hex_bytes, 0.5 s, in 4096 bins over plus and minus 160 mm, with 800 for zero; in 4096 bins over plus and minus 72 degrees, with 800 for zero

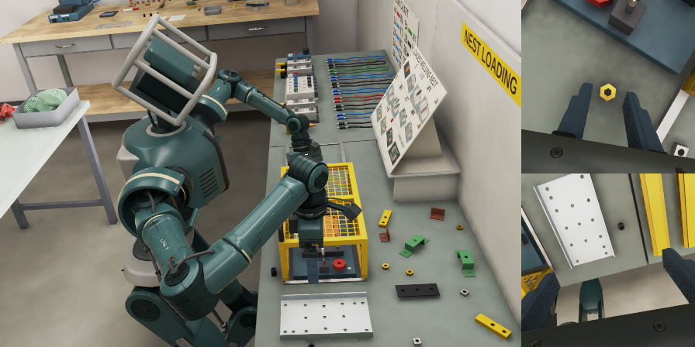R 36 721 814, 0 100 0, -11 0 -99, 110. L 66 952 1443, 10 92 -38, -97 0 -26, 34. Base. Camera 986, -6 52 85, 99 11 0

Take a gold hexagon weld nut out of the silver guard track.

8008008008008008000008017FA8C080880E7EBB0E800800800
